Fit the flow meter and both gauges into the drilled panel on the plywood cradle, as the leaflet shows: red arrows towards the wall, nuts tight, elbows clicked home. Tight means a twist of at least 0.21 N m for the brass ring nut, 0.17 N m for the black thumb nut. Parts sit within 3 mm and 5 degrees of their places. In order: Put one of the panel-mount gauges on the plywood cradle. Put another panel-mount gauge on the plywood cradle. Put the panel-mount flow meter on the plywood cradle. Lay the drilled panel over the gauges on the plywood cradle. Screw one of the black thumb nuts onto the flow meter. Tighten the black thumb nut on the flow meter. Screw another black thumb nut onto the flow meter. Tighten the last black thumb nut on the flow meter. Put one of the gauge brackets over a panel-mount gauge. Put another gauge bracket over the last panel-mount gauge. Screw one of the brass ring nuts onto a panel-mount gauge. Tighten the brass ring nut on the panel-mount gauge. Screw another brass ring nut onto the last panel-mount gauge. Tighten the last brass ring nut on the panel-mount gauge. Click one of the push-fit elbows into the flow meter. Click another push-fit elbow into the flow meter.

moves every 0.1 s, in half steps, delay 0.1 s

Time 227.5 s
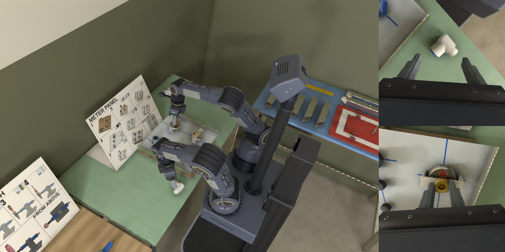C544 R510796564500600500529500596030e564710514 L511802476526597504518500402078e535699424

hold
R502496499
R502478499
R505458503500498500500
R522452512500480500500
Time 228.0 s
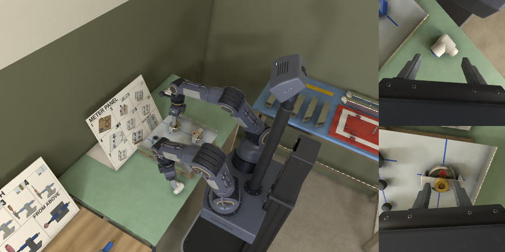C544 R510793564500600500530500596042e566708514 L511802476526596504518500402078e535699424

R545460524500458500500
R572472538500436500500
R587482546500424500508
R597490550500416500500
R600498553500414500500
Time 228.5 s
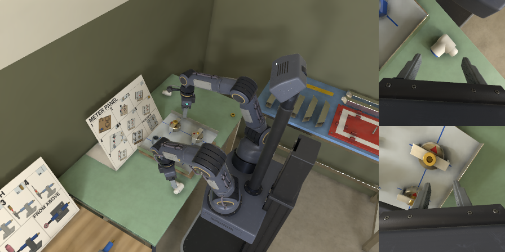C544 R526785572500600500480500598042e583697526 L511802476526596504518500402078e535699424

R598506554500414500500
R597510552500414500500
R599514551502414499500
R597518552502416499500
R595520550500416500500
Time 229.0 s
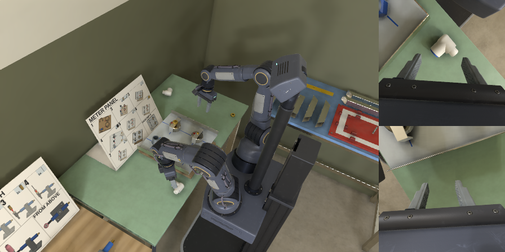C544 R551787586499600500416499554050e610691546 L511802476526596504518500402078e535699424

R592520547499420498500
R584524543501426498500
R577524539502432499500e616554592
R575524540502434499500e605560570
R582530544502426499500e599564551
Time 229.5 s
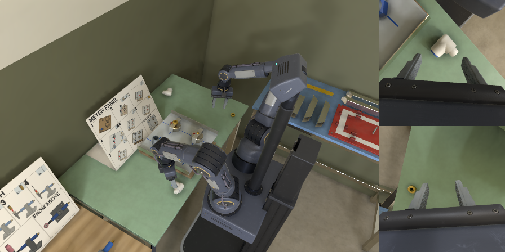C544 R571793597499600499400499493050e635699566 L511802476526596504518499402078e535699424

R587538546499418498500e595570542
R584542543499422498500e583568531
R574544538502428499500e572564522
R552536526502446499500e548548514
R534526515501464498500
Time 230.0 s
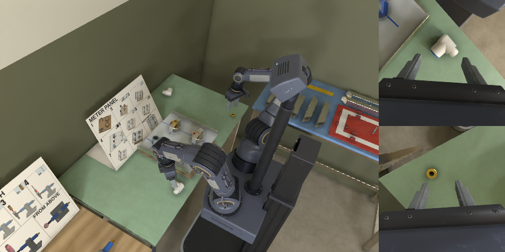C544 R594804609499600500431499427050e661720577 L511802476526597504518499402078e535699424

R514514506501482498500
hold
hold
hold
R502498499
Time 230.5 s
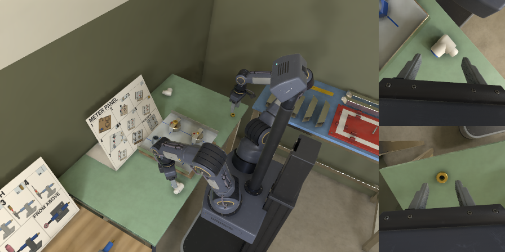C544 R596807611500600500440500420050e662722578 L511802476526597504518499402078e535699424

R502506499
R500528500
R499548498
R499556498501502502500
R499548498
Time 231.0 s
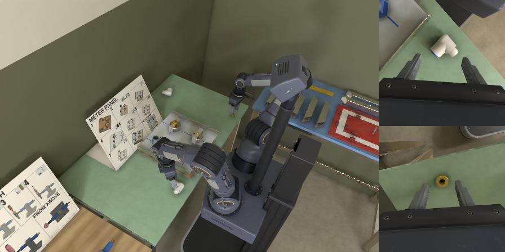C544 R596816611500600500440500420050e661724582 L511802476526597504518499402078e535699424

R501526498500500500500
R501508498
hold
R499498498500500500460
R499498498500500500460
R502498499500500500460
R502498499
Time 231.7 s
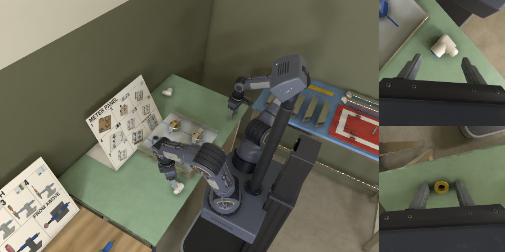C544 R596820611500600500440500420050e661725584 L511802476526597504518499402078e535699424

R501498498501500502460
R499498498501500502471
R500498500500500500500
hold
R501500498
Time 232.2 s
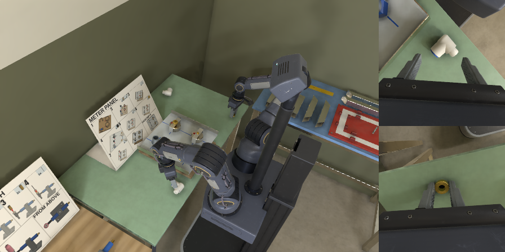C544 R596819611500600500440499420026e661725584 L511802476526597504518499402078e535699424

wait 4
R499500498
R499502498
hold
hold
hold
Re483478493
Re464454486
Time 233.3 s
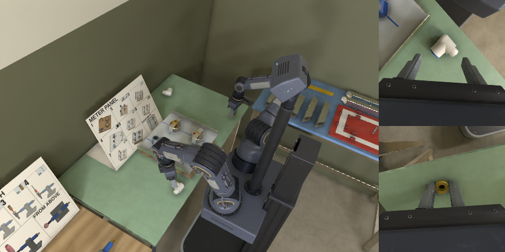C544 R596820611500600500440499420026e660724583 L511802476526597504518499402078e535699424

Re455448482
R501502498e454452481
Re452456481
R501496498e456460480
R501478498e470466471
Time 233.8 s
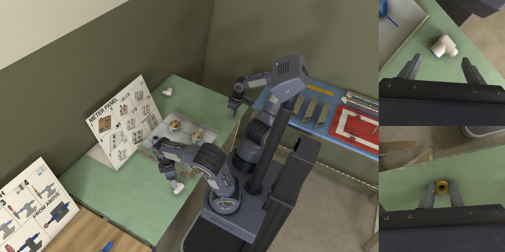C544 R596820610500600500440499420026e648711578 L511802476526597504518499402078e535699424

R496456495500492500500e479466460
R485444479500468500500e486468456
R470438463500442500500e496476459
R454438447500426500500e516496478
R445440435500416500500e529514499
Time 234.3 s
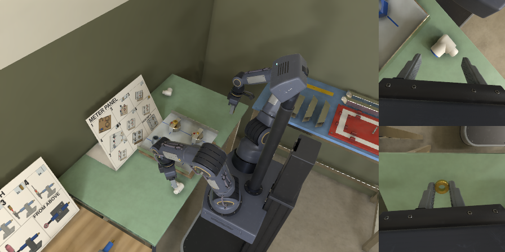C544 R591807605500600500466500406026e645705569 L511802476526597504518499402078e535699424

R441446430500412500500e524520516
R437452425498410501500e506516525
R434458422498410501500e484506528
R432462421498408501500e465494523
R432468421498412501500e449482510
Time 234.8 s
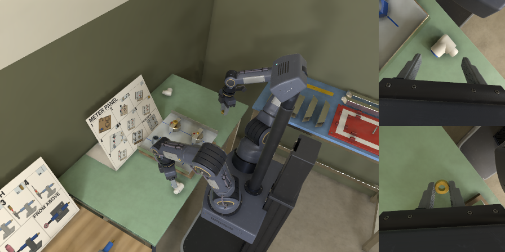C544 R573793584500600500553500415026e645707574 L511802476526597504518499402078e535699424

R432470423500414500500e436470490
R432474421500412500500e425454460
R432478423499414502500e414436405
R433482424499418502500e412438370
R430486423499416502500e414458382
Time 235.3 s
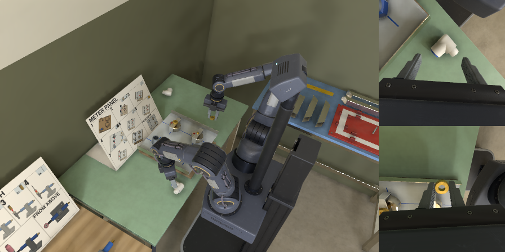C544 R557787566501600500596499471026e629697564 L511802476526597504518499402078e535699424

R430494423499416502500
R433502426498418501500
R449510443498434501500
R465516463499456502500
R485512484499478502500
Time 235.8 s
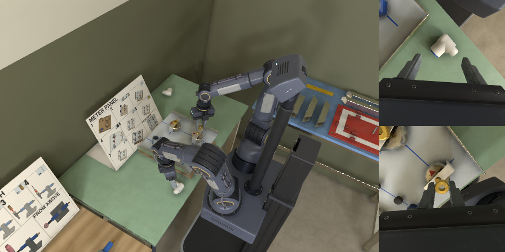C544 R540788547501600500591499541026e607691540 L511802476526597504518499402078e535699424

R496504495
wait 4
R502498501
hold
hold
R503514503
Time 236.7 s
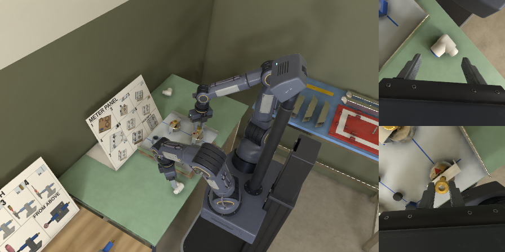C544 R539789546501600500590500544026e606691540 L511802476526597504518499402078e535699424

R503526503
R504526501
R502516499
R502512501
R502510501e493502490
